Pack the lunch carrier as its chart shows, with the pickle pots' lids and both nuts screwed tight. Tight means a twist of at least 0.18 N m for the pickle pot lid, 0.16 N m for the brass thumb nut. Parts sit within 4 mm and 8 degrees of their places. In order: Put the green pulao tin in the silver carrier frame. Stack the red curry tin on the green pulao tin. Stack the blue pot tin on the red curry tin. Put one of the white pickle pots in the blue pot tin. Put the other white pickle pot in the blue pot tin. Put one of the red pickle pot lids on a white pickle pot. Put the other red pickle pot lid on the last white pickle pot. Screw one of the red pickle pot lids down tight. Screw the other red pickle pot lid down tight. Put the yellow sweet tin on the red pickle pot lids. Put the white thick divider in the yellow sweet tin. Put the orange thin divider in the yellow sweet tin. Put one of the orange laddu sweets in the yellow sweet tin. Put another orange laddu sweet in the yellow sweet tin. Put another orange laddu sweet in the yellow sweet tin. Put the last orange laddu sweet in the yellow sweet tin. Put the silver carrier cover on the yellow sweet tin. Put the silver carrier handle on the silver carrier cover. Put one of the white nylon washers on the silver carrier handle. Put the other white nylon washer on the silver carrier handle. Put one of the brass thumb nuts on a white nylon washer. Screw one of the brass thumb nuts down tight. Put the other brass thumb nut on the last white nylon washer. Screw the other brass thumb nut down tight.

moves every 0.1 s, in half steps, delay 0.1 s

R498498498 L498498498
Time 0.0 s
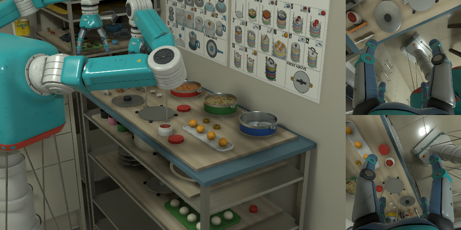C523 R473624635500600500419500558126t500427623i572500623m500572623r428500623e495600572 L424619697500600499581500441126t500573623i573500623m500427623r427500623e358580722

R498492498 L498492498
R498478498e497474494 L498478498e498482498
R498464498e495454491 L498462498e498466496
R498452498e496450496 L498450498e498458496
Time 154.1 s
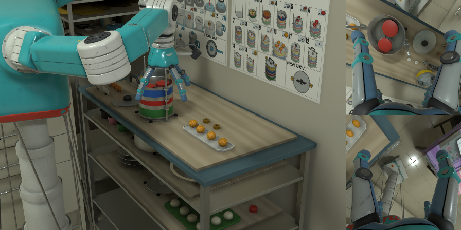C523 R492613563500600500422500437126t500417617i583500617m500583617r417500617e463570496 L476621708500600500407500463126t500589612i596500608m500403608r403500608e417562750

L500504590500402500500t500490505i494500505m500506505r506500505
L500504588500402500500t500495503i501500499m500501500r499500499
L502510589500402500500t500496503i491500506m500509506r509500506
L502518591500400498500t500500502i492500505m500509506r508500505
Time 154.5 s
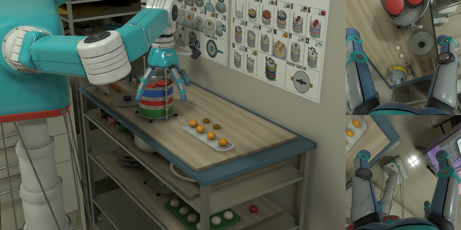C523 R492613563500600500422500437126t500417617i583500617m500583617r417500617e463570496 L477623728500600500458500409126t500582617i597500608m500404608r403500608e409563755

L500530588500400498500t500500501i491500506m500512508r509500506
L500540590500400500500t500499501i490500507m500511508r511500507e487512509
L502546589500402500500t500488505i488500507m500513507r512500507
L502548589500402498500t500499500i496500502m500502501r503500502
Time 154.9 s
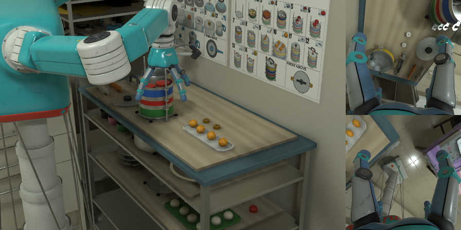C523 R492613563500600500422500437126t500417617i583500617m500583617r417500617e463570496 L478632748500600499532499405126t500580619i584500616m500417617r416500616e406566757

L500550588500402500500i497500501m500501500r502500501
L500550588500402500500m500498499
L502550587502404498500r501500501
L500546582502408500500
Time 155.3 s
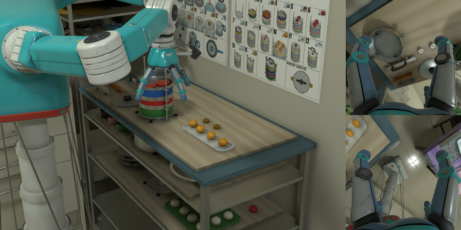C523 R492613563500600500422500437126t500417617i583500617m500583617r417500617e463570496 L478644767500600499588499453126t500581618i582500617m500418617r418500617e408573758

L500538568500424500500
L500526548500446498500
L500512526502470498500
hold
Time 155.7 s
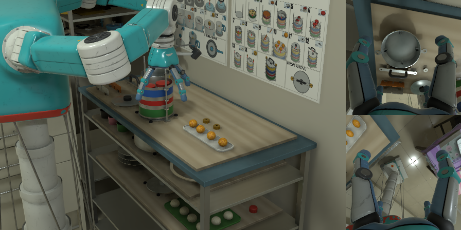C523 R492613563500600500422500437126t500417617i583500617m500583617r417500617e463570496 L479651779501600499600499495126t500581618i581500617m500418617r418500618e412579756

hold
hold
hold
L498512500
L498532502
